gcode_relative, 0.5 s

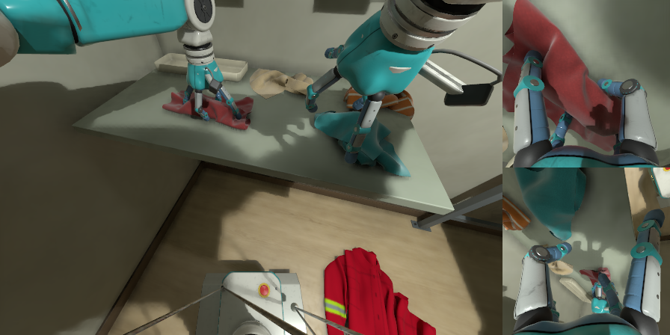R 400 -140 900, 44 2 -90, -7 100 -1, 60, tips 0 -37 123, 92 0 112, 0 37 123, -92 0 112. L 563 110 781, 0 0 -100, -94 34 0, 47, tips 0 30 122, 80 0 120, 0 -30 122, -84 0 118. Base. Head 0 52. Camera 151 0 1053, 61 0 -79, 0 -100 0

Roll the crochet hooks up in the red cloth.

T1 G91 G1 X0.0 Y0.0 Z0.0 A0.0 B0.0 C0.0 S60.4
T2 G91 G1 X-1.4 Y1.0 Z0.3 A0.0 B0.0 C0.0 S32.0
T2 M100 (ring) 2.0 0.0 1.0
